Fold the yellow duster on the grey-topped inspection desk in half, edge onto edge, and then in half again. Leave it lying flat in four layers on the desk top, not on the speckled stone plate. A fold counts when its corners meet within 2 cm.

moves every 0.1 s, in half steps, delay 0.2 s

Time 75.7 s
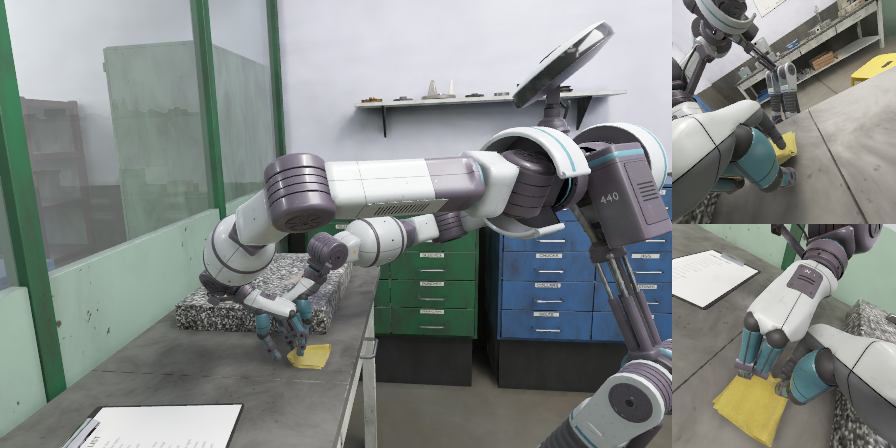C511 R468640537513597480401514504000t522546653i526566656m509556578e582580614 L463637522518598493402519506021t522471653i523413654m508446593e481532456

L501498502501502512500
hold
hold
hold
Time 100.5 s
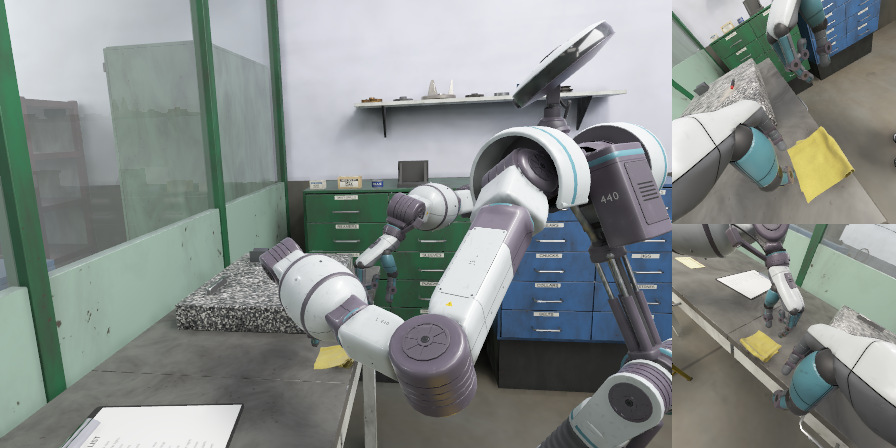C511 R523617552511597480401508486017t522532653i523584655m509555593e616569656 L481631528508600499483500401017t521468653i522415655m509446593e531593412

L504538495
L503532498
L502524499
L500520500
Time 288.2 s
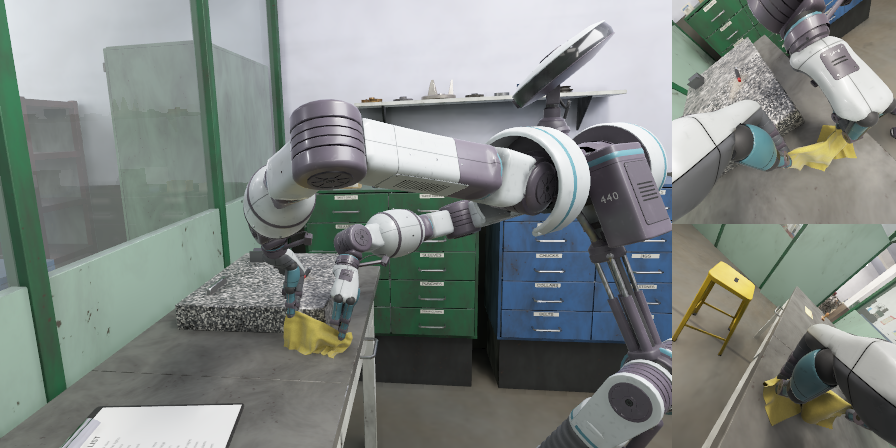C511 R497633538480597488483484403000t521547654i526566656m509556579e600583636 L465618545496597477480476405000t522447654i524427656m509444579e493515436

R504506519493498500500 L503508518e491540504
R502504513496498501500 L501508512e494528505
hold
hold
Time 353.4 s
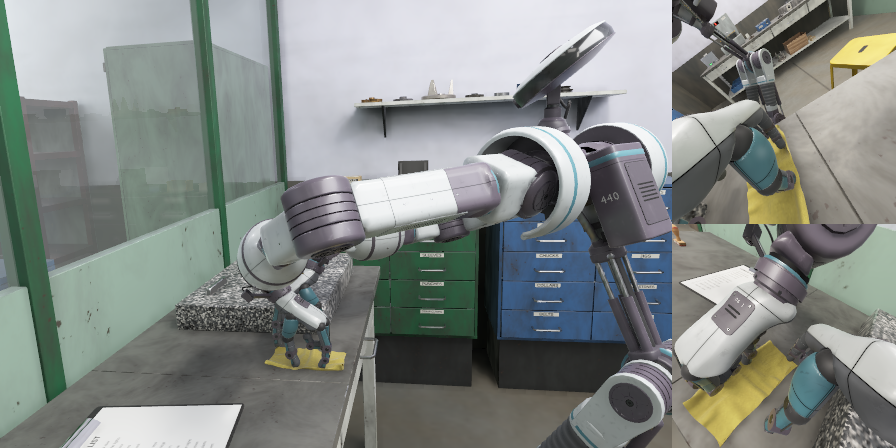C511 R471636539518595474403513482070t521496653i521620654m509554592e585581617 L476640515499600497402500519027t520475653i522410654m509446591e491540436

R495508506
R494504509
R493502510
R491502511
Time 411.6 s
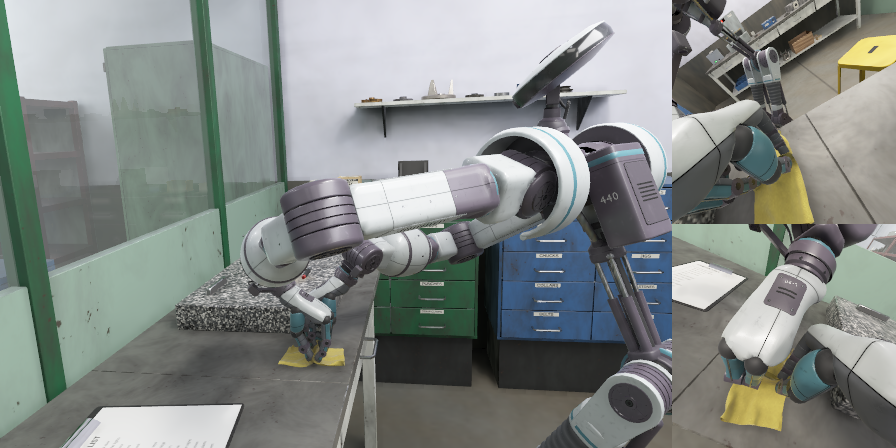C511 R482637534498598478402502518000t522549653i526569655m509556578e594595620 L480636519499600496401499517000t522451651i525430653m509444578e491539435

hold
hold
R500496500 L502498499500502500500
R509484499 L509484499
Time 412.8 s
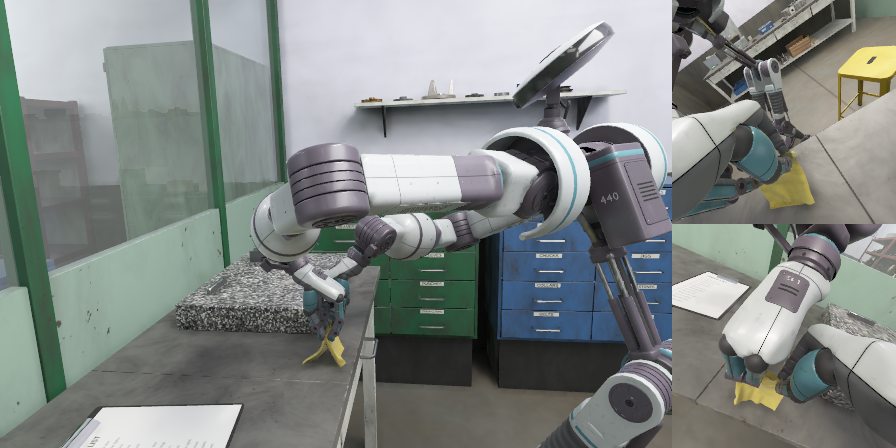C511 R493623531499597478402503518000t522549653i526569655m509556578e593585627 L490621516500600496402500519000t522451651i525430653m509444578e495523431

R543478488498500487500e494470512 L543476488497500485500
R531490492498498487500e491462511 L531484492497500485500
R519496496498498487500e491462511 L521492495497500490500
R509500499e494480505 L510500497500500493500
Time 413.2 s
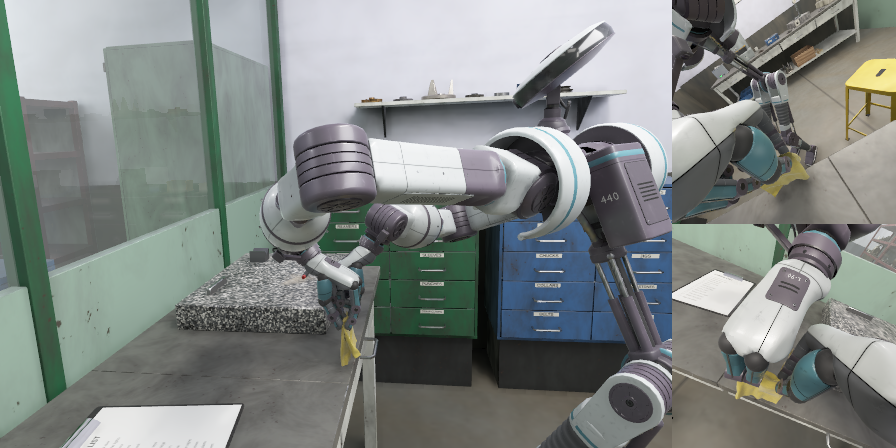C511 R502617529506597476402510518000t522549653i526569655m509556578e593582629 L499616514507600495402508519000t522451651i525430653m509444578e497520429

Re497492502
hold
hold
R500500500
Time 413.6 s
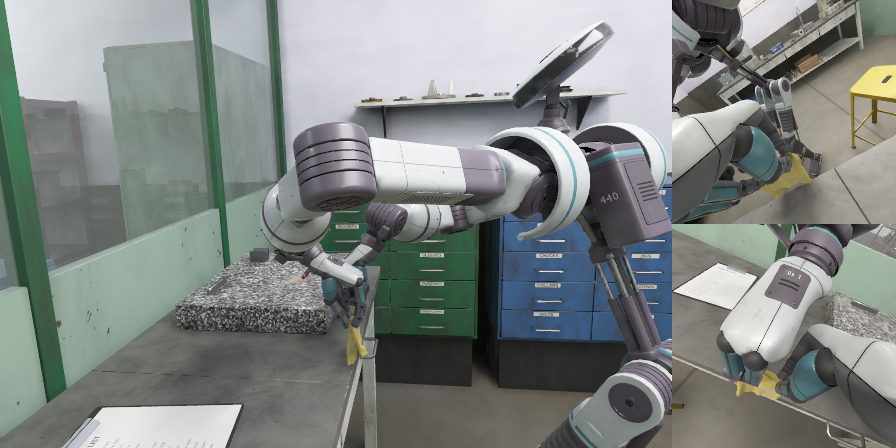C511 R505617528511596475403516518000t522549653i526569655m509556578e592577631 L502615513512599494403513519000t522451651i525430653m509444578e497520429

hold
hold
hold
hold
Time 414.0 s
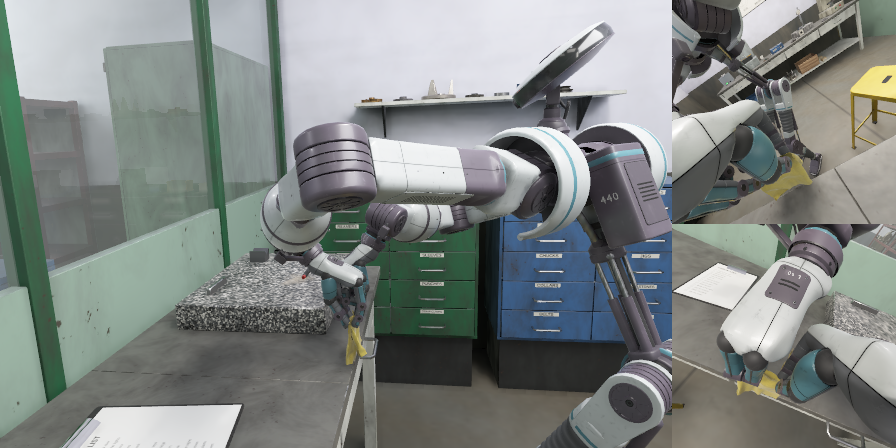C511 R505617528511596475403516518000t522549653i526569655m509556578e592577631 L502615513512599494403513519000t522451651i525430653m509444578e497520429

hold
hold
hold
hold
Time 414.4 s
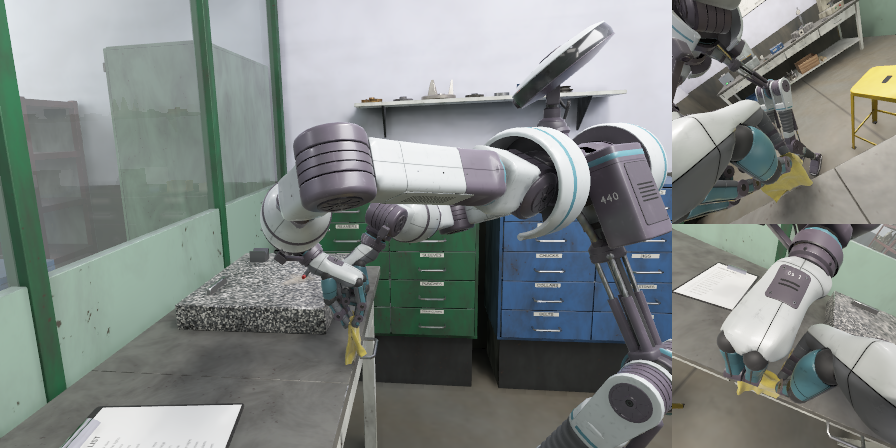C511 R505617528511596475403516517000t522549653i526569655m509556578e592577631 L502615513512599494403513519000t522451651i525430653m509444578e497520429

hold
hold
hold
hold
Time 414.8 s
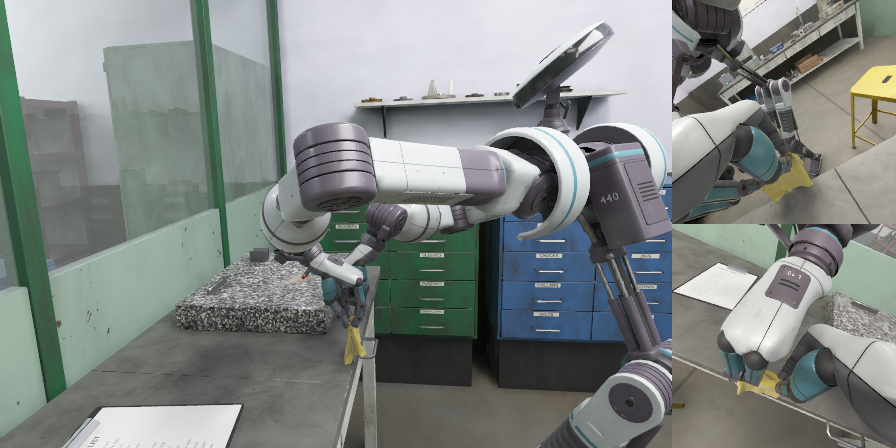C511 R505617528511596475403516517000t522549653i526569655m509556578e592577631 L502615513512599494403513519000t522451651i525430653m509444578e497520429

hold
hold
hold
hold
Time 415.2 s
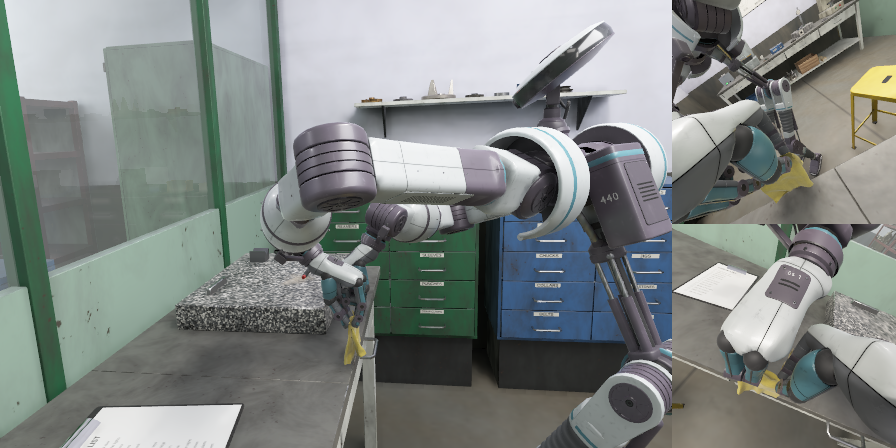C511 R505617528511596475403516517000t522549653i526569655m509556578e592577631 L502615513512599494403513519000t522451651i525430653m509444578e497520429

hold
hold
hold
R510502497499500491500 L510500497497500492500
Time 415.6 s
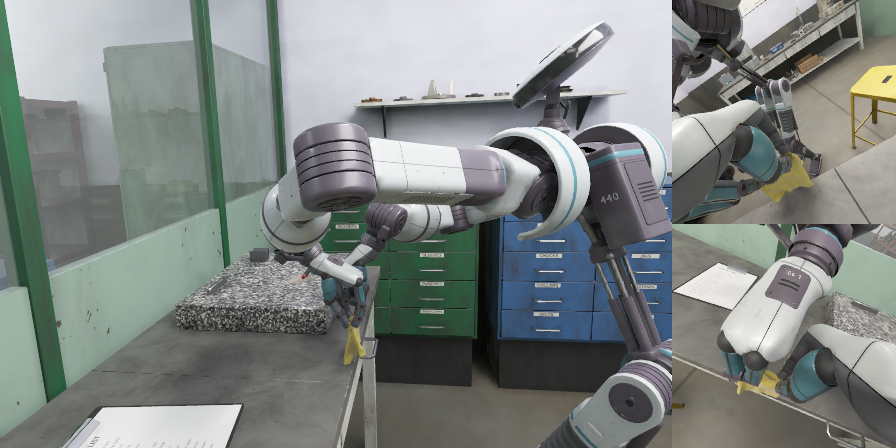C511 R505617528511596475403516517000t522549653i526569655m509556578e592577631 L502615513512599494403513519000t522451651i525430653m509444578e497520429

R522502496497500485500 L521502495497500485500
R531504492496500481500 L530506493496500481500
R534506493496500481500 L534510493496500481500
R534512493498500484500 L536516492496500484500
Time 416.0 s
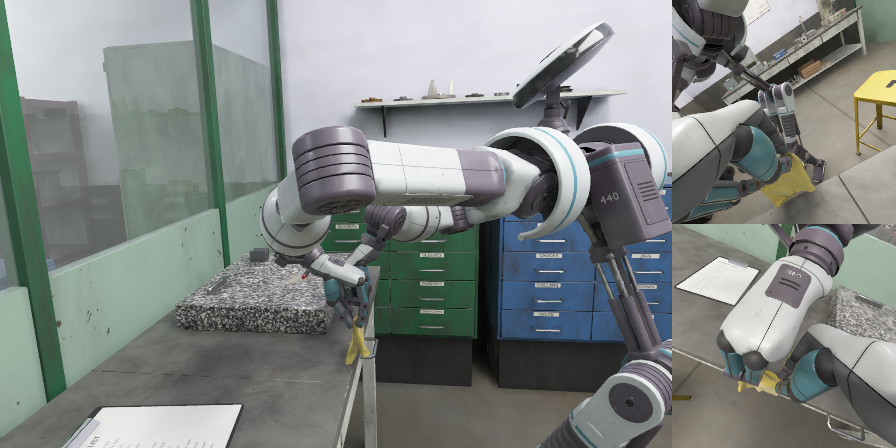C511 R508617528517595474404522517000t522549653i526569655m509556578e592577630 L505615512519598493404520519000t522451651i525430653m509444578e496521430

R529518496499500488500 L530522493496500488500
R522526496 L522526496
R513530498 L513530498
R503532500499500498500 L503532498
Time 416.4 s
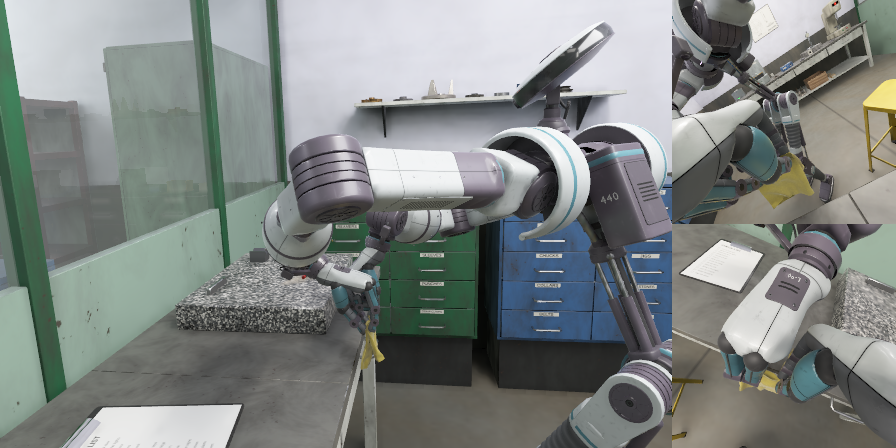C511 R515621526527592472407532517000t522549653i526569655m509556578e593580630 L513619511529595490406530518000t522451651i525430653m509444578e495525431

R494534502e506510498 L494534499
R488532504 L488532504
R484528504 L481528504
R479524505 L478524504
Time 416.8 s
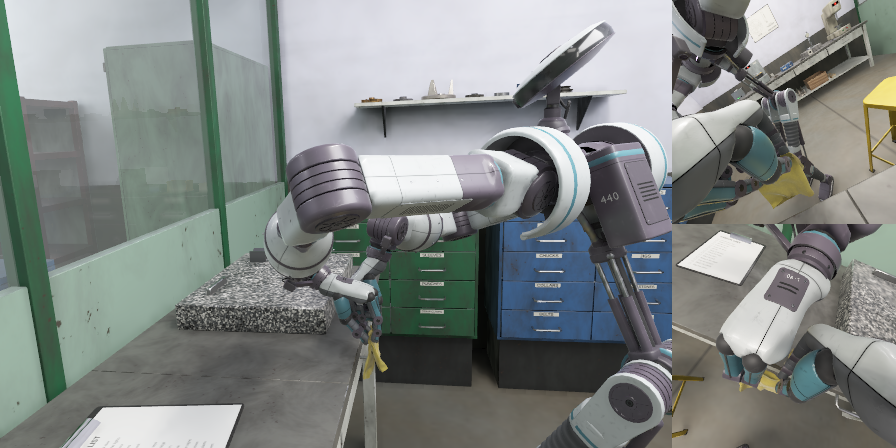C511 R515627526528592472407533517000t522549653i526569655m509556578e594582629 L512626511529595490407530518000t522451651i525430653m509444578e493529432

R476518505 L478518504
R476514505 L476514505500500500500
R476512505 L476510505
R476510505 L475510506
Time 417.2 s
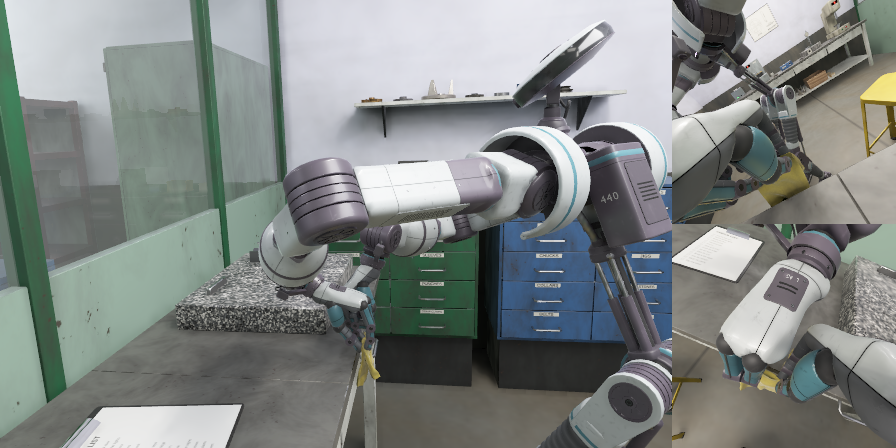C511 R510631527528592472407533517000t522549653i526569655m509556578e593584628 L508630512529595490407531518000t522451651i525430653m509444578e492534433

R474508504 L474508504
R472506505 L472508505
R470506507 L470506507
R469506508 L469506508
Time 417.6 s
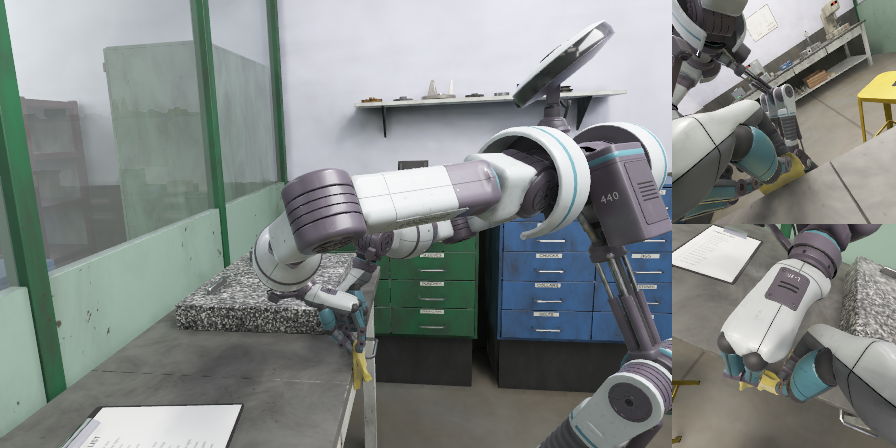C511 R506633528528592472407533517000t522549653i526569655m509556578e592584626 L503631512529595490407531518000t522451651i525430653m509444578e492537434

R466506507 L466504507
R466504507 L466504507
R466502507e485490489 L466504507
R464502508e485488489 L466504507
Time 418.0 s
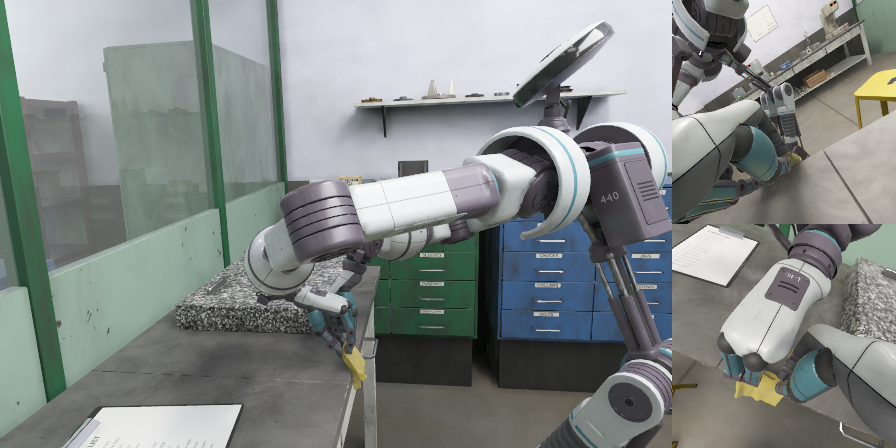C511 R499634530528592472407533517000t522549653i526569655m509556578e590583624 L496632514530595490407531518000t522451651i525430653m509444578e491542436

R463502507 L464504508
R463500507 L463502507
R466500507 L463502507
R466500507500500503500 L466502507500500503500
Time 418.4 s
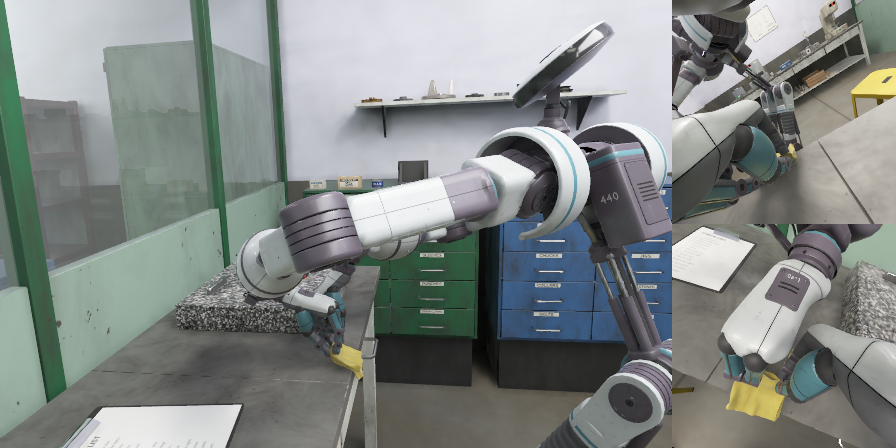C511 R492635531528592472407533517000t522549653i526569655m509556578e587582621 L489633516529595490407531518000t522451651i525430653m509444578e490546438

R465502506501500504500 L466502507501500504500
R466504507 L467502506
R469502508 L469502508
R472502505500500503500 L472504505500500503500
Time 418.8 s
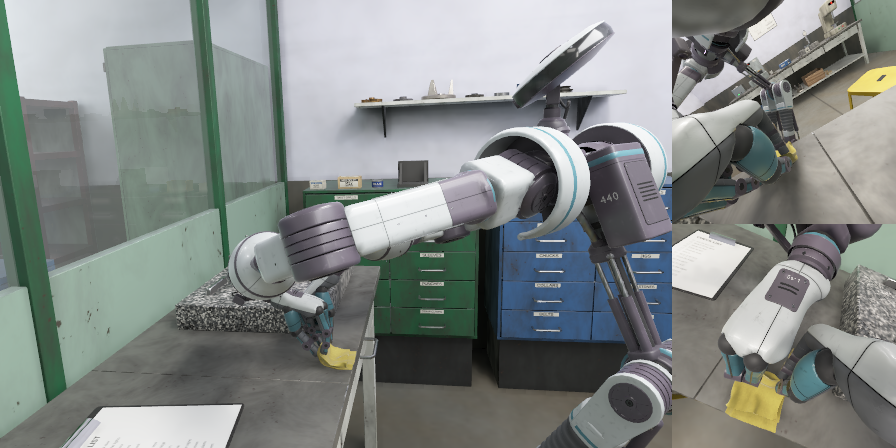C511 R485635532527592472407532517000t522549653i526569655m509556578e585581618 L482633517528595490406529518000t522451651i525430653m509444578e489551440

R476502505501500504500 L476502505501500504500
R487502502 L487502502501500504500
hold
L500500500
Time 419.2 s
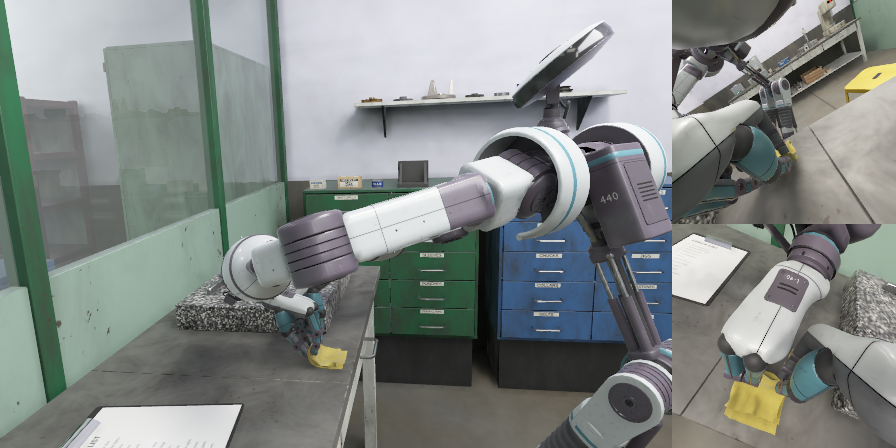C511 R479635534525593472406530517000t522549653i526569655m509556578e583580615 L476634518527596491406528518000t522451651i525430653m509444578e488554442

hold
hold
R501502502 L503504500
R504504502 L506506501
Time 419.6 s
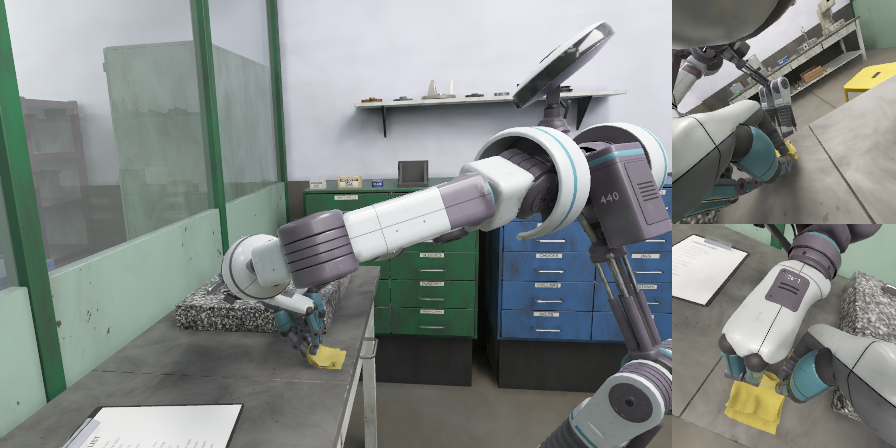C511 R479635534525593472406530517000t522549653i526569655m509556578e583580615 L476634518526596491405527518000t522451651i525430653m509444578e488554443

R507506503 L507508503
R507508503 L505506504
R505508504 L505506504
R504506502 L502506503
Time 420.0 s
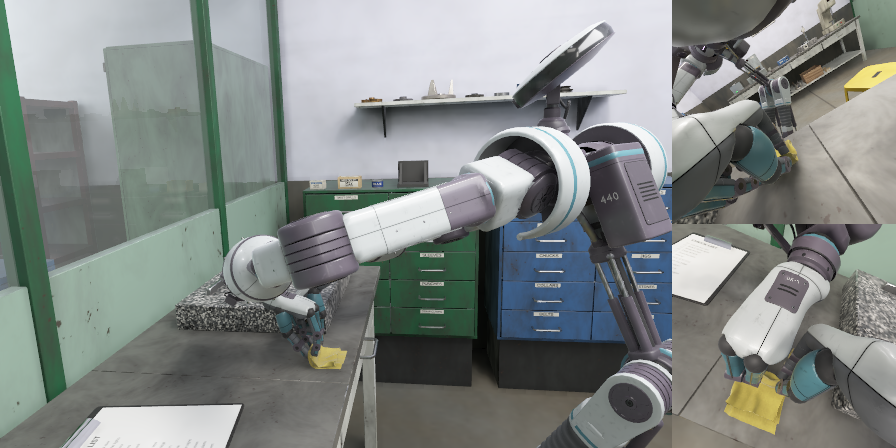C511 R480636534525593472406530517000t522549653i526569655m509556578e583581615 L477635519526596491405527518000t522451651i525430653m509444578e488555443

R501504502 L501506502
L500502500
hold
hold
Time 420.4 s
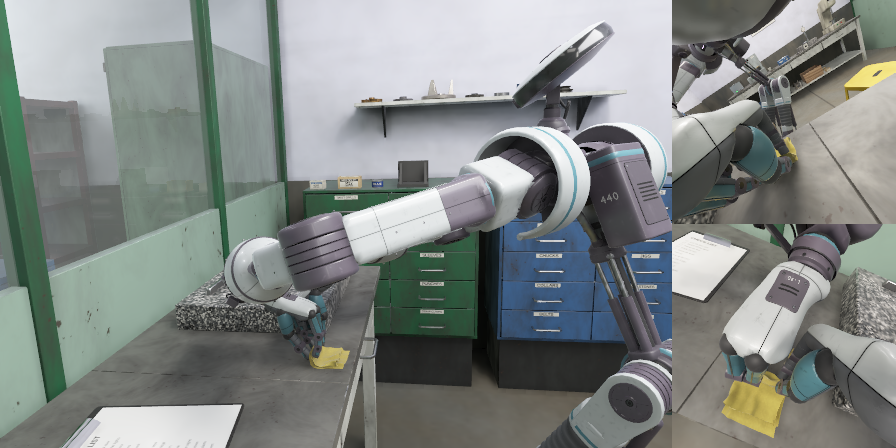C511 R480637535525593472406530517000t522549653i526569655m509556578e584582616 L477636519526596491405527518000t522451651i525430653m509444578e488555443

R498498501501500509500 L498496501503500508500
R496496501504500516500e510496517 L496494501504500516500
R494492502505500524500 L493488500505500524500
R491488501505500528500 L494486502504500526500
R490492503505500531500 L490486503507500530500
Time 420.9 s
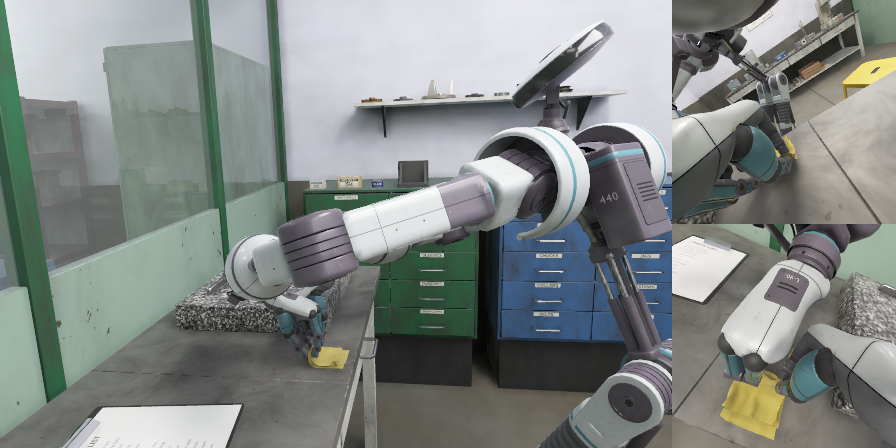C511 R479637535518595474404523517000t522549653i526569655m509556578e585581618 L477636519519598493404520519000t522451651i525430653m509444578e489550441

R485492503506500533500 L485488503508500531500
R484494504506500533500 L482488503509500533500
R482494503507500534500 L484488502507500534500
R484494502506500533500e524540502 L484490502506500533500
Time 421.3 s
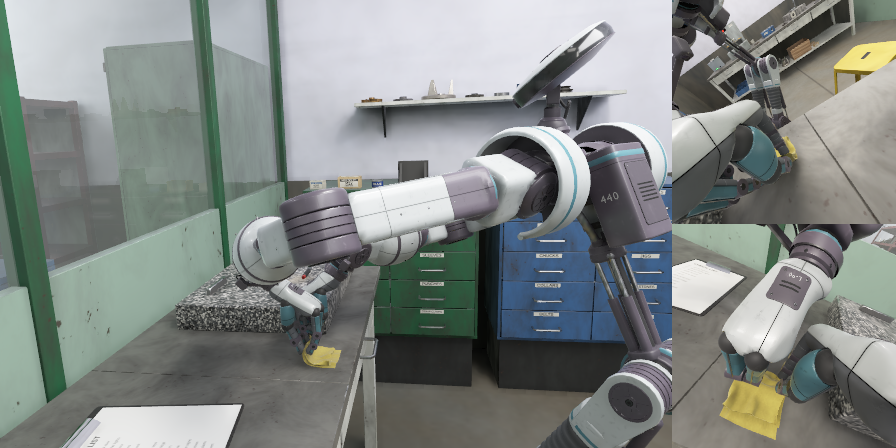C511 R476635536497598478402501518000t522549653i526569655m509556578e589584622 L473633520497600497402498519000t522451651i525431653m509444578e491540436

R484496502505500531500e530558493 L485492503507500530500
R485498503505500528500e529556492 L485496503507502527500
R487500502506500525500e524540495 L487498502505500524500
R490500503504500522500e518528497 L491500501504500519500
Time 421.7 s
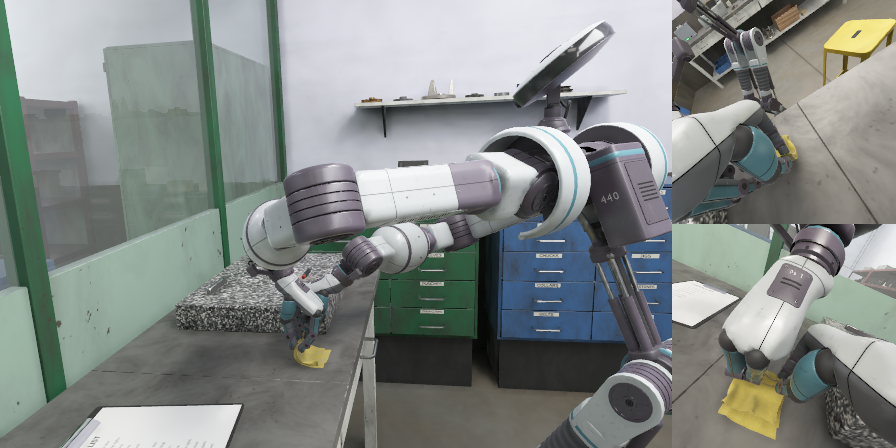C511 R472634536478596482403481517000t522549653i526569655m509556578e593590622 L469631521478597501404478518000t522452651i525431653m509444578e492533434

R492502503503500518500e514522499 L494500502504500516500
hold
hold
hold
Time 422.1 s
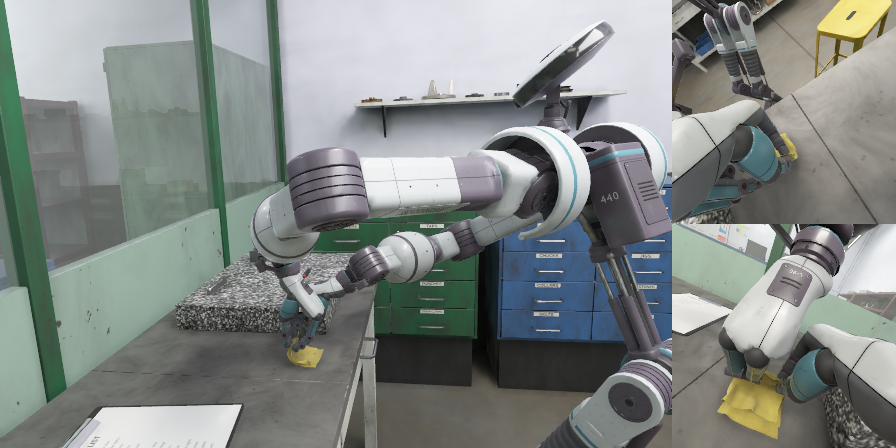C511 R469634537463592485408465516000t522549653i526569655m509556578e597597622 L467631521463593504409462518000t522452651i525431653m509444578e494527432

L499500498
hold
R500500500
hold
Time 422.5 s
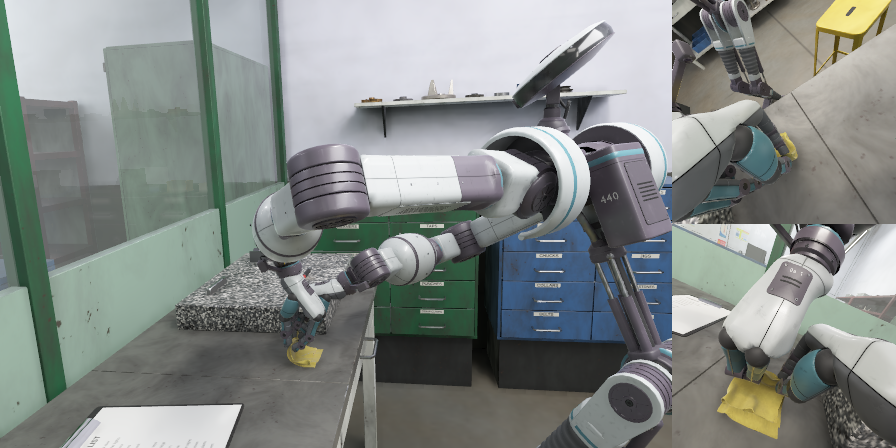C511 R469634537462591485408465516000t522549653i526569655m509556578e597597622 L466631521462593504409462517000t522452651i525431653m509444578e494527432

hold
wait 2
R504488499499500496500 L503488500499500496500
R507472500497500490500 L506474498497500490500
R513456498496500484500 L512460496496500484500
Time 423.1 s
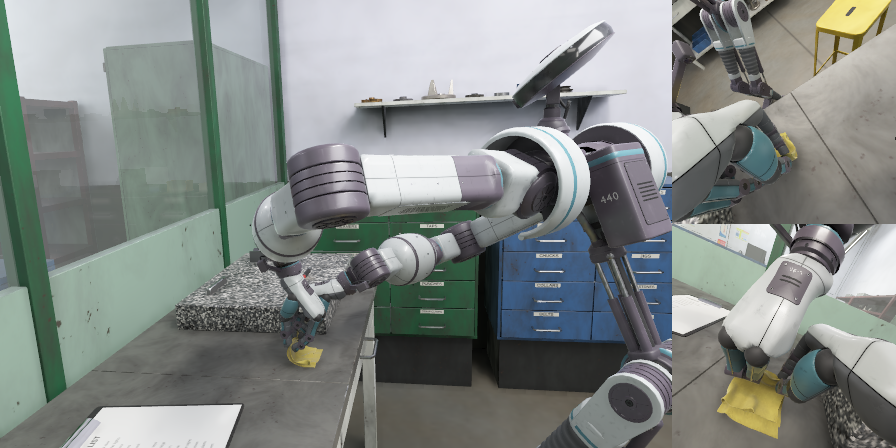C511 R469633537463592485408466517000t522549653i526569655m509556578e597597622 L467630521463593504409463518000t522452651i525431653m509444578e494527432

R521452495496500481500e478456511 L519456496496500481500
R530448493496500478500e481452514 L531452495496500478500
R540450494497500475500e482454513 L540450494495500476500
R551454493496500474500e489464513 L551454493494500475500
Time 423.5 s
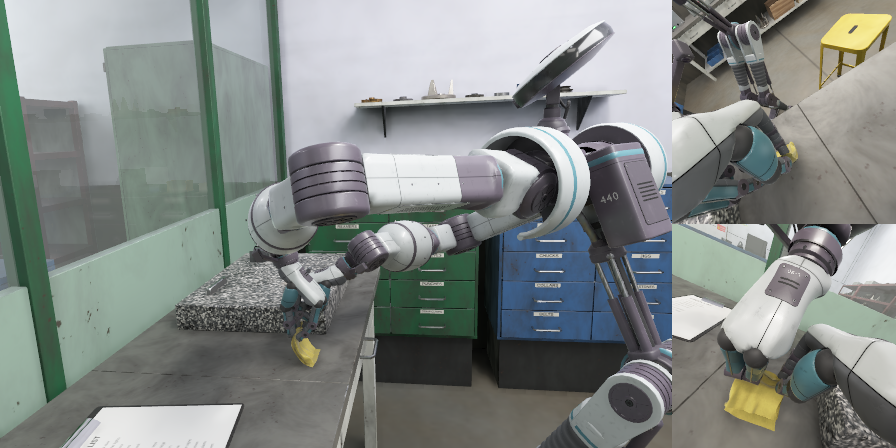C511 R473625536473595483405476517000t522549653i526569655m509556578e594592623 L470623521473596502405473518000t522452651i525431653m509444578e494526431

R562460490495500476500e493464517 L560462491494500475500
R575472488495500476500e496446532 L575472488494500477500
R588482486496500478500e503450535 L587484484495500479500
R599492483496500481500e511474529 L598494482496500481500e513476488
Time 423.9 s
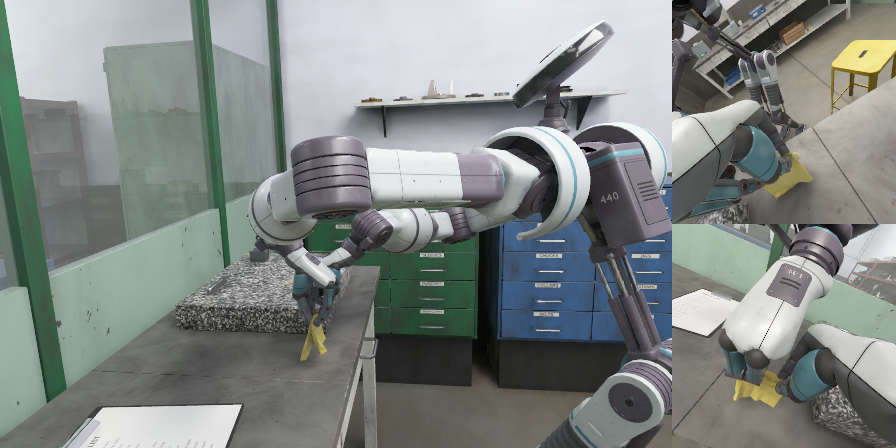C511 R487616534490597479402494518000t522549653i526569655m509556578e592581628 L484614518491600498402492519000t522452651i525431653m509444578e496522430

R602500481497500482500 L602500481497500482500
R594508484498500484500 L596508483498500487500
R583514485499500488500 L584514484497498490500
R566522489500500493500 L567522487
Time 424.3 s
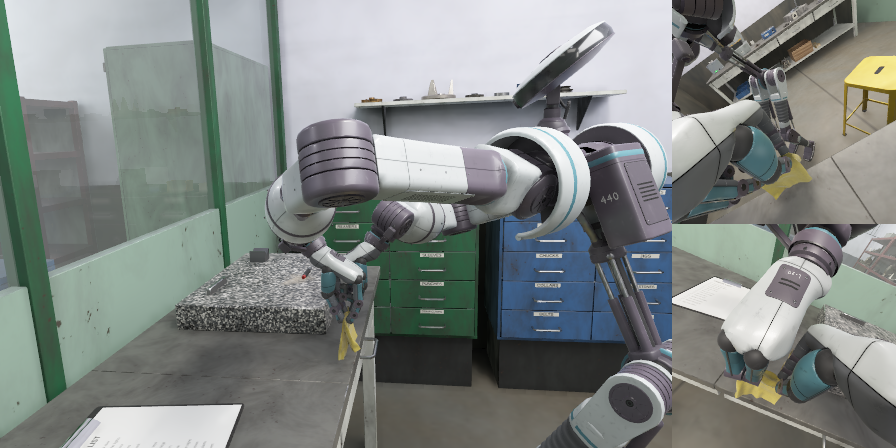C511 R505615530500597477402505518000t522549653i526569655m509556578e594578633 L502613515502600496402502520000t522451651i525431653m509444578e498518428

R553528491e525538504 L552528490499500496500
R534534493500500500500e524542500 L534534493501500502500
R519540496500500507500 L519538496502500506500
R504540499503498515500 L506536498503500515500
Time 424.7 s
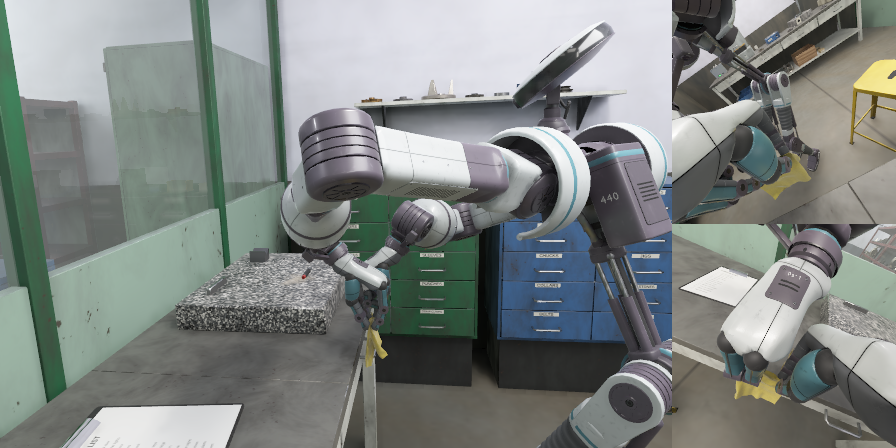C511 R518620528503597477402508518000t522549653i526569655m509556578e600586634 L516619512504600495402505519000t522452651i525431653m509444578e499515427

R498538501504498519500e532550497 L498536501505500521500
R490532503505500524500e541570488 L491530501507500527500
R485530506505500528500e548582481 L485524503507500530500
R480522507505500528500e548576478 L479516505507500534500
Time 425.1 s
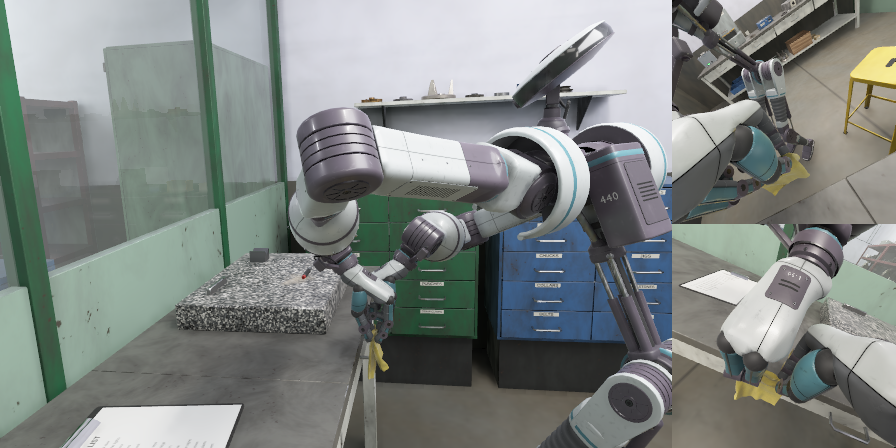C511 R518627528494598479402497518000t522549653i526569655m509556578e604591635 L515625512493600498402494519000t522452651i525431653m509444578e499515428

R477518506506500525500e545570477 L479514508507500534500
R474512509504500522500e533548484 L477510509507502530500
R474510509503500518500e519524496 L477510509506502525500
R474508511502500513500 L475508510505500521500
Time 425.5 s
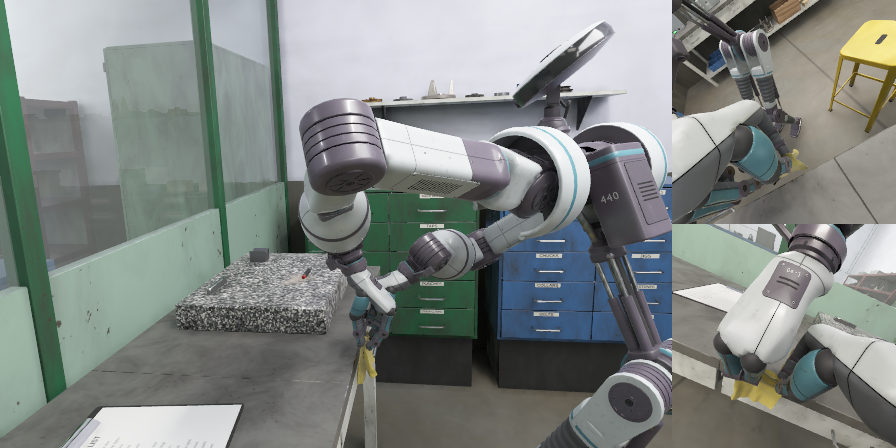C511 R513631529476596483404479517000t522549653i526569655m509556578e613607630 L510629514471596502406471518000t522452651i525431653m509444578e500512427

R472506513 L475506510504500516500
R472506513 L474506511503500510500
R472504513 L471504511500500507500
R469504512 L469504512
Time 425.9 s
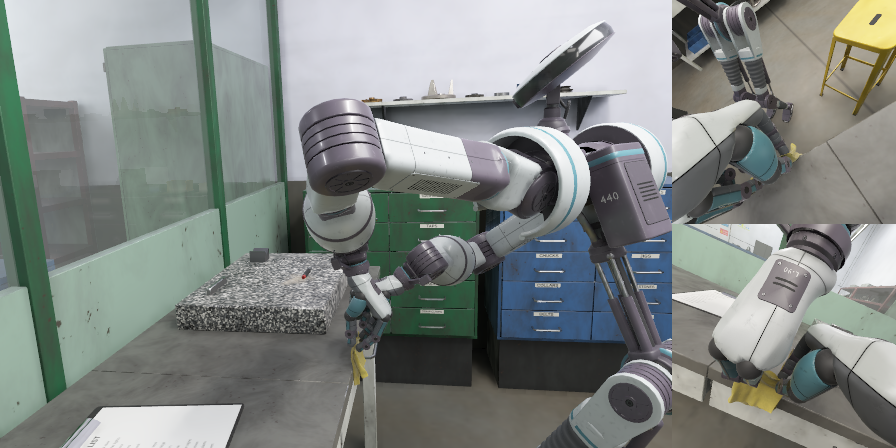C511 R507633532469594484405472517000t522549653i526569655m509556578e615609630 L504630517458590506411457517000t522452651i525431653m509444578e499513428

R467502512e489490498 L469504512
R465502513e487488499 L467504512
R467502512e487490499 L465502510
R467504512e488494497 L465502510
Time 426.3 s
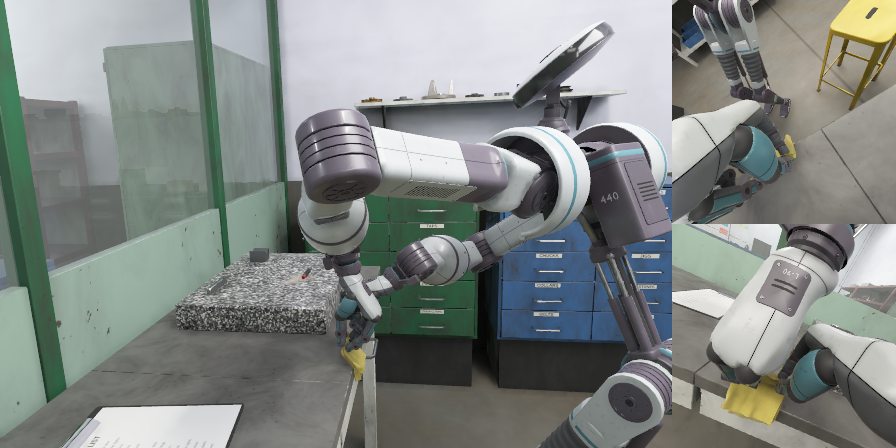C511 R500633535469594484406472517000t522549653i526569655m509556578e613607629 L497631519456590505412456517000t522452651i525431653m509444578e498517428

R465502510e487492495 L464502511501500502500
R463502510e485490493 L463502510
R461500508e483490493 L464502508
R462498505e481490491 L463502507499500498500
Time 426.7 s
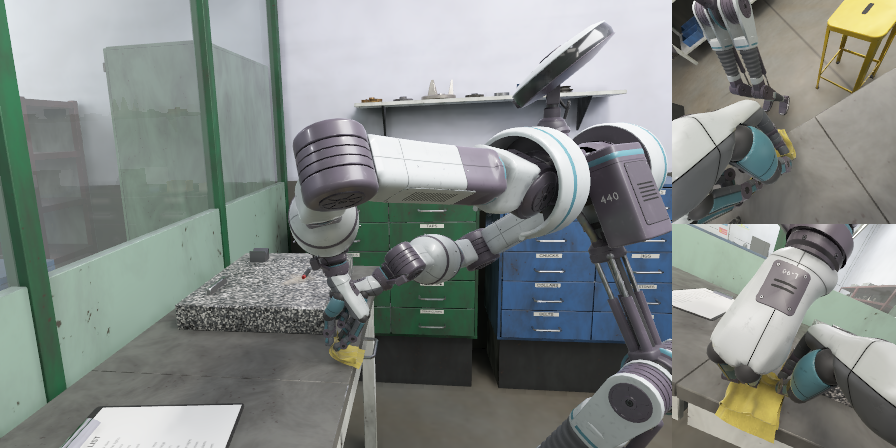C511 R493634537469594484405472517000t522549653i526569655m509556578e610606628 L490631521456590506412456517000t522452651i525431653m509444578e497520429

R461500508e481492491 L460500506500500497500
R462500505e482490488 L457500506499500496500
R462500502e482492488 L461502504
R462498502e481490487 L462502502499500496500
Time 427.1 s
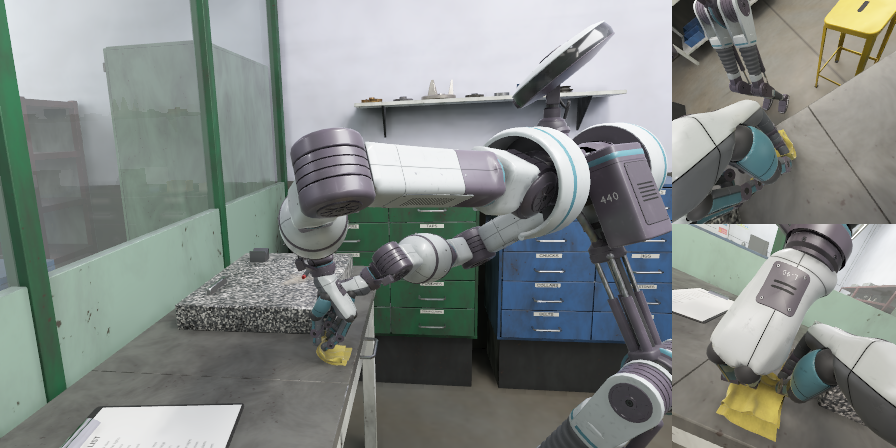C511 R486634538469594484405472517000t522549653i526569655m509556578e607604627 L483631522458590506411457517000t522452651i525431653m509444578e496522430

R465502503e483492487 L464500501499500496500
R470500502e485492489 L468498503499500496500
R477500502e489494491 L475500503498500497500
R487500502e494498495 L487500502499500498500
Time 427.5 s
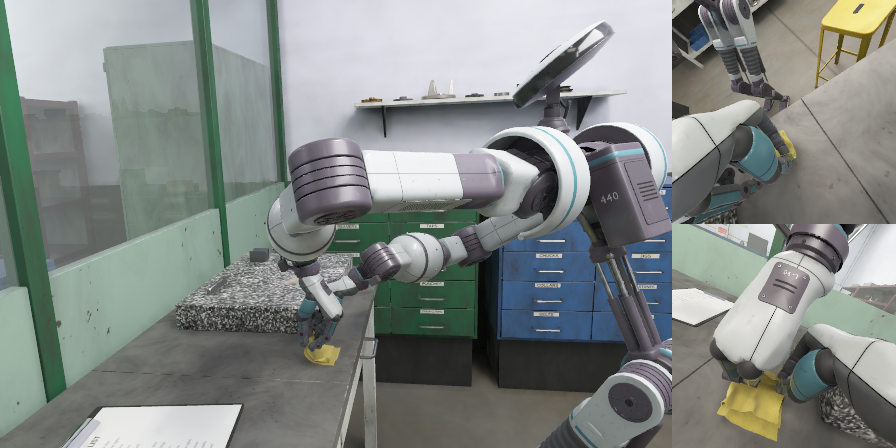C511 R478634538469594484405472517000t522549653i526569655m509556578e602601624 L475632523461592505410461517000t522452651i525431653m509444578e494526431

R494498502e497500500
Re500502500
L500500500
R500498500501502502500
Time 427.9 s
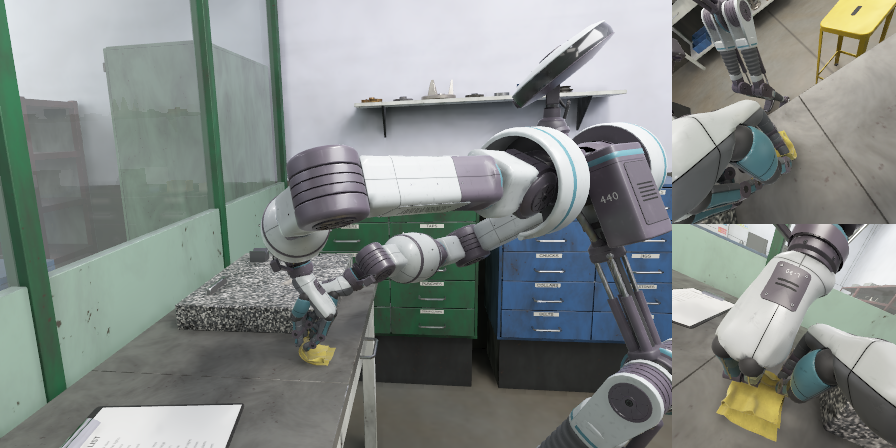C511 R476634539469594484405472517000t522549653i526569655m509556578e601601623 L473632523462593504409462518000t522452651i525431653m509444578e494528432

hold
hold
R502500499498498494500i501487496
R503502500497496490500t500502498i499497498m500499503
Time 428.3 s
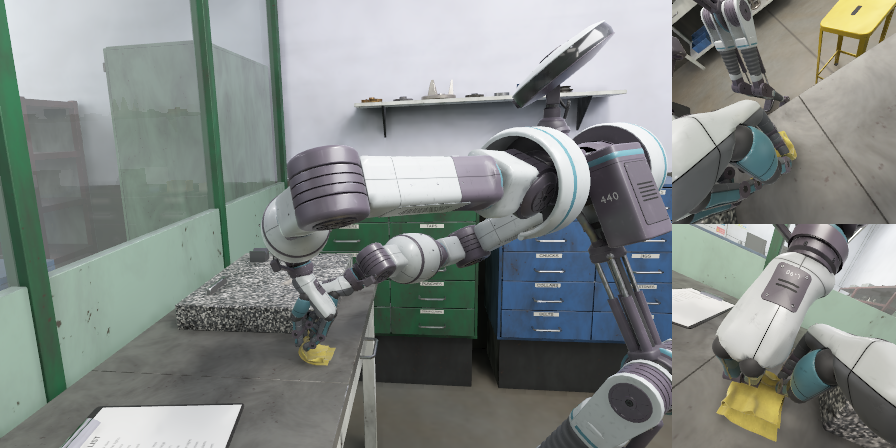C511 R476634539469594484406471518000t522549653i526569655m509556578e601602623 L473632523462592504409462518000t522452651i525431653m509444578e494528432

R504500502499496488500t499482500i497516500m500498509
R504500502500498490500t501474501i497528500m500499508
R506500501499498491500t500470501i498525500m499500511
R506500501497498492500i498518499e495486506
